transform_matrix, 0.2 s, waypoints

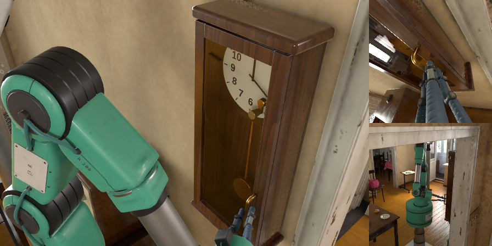R 434 -122 1350, 85 50 -17, 51 -86 0, 17. Camera -81 -500 2089, 51 64 -58, 78 -63 -1
matrix: 0.148 0.505 0.850 0.434 0.082 -0.863 0.498 -0.122 0.986 -0.004 -0.169 1.350; gripper: 0.017

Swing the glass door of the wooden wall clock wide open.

matrix: 0.147 0.520 0.841 0.417 0.085 -0.854 0.513 -0.119 0.986 -0.004 -0.169 1.350; gripper: 0.000
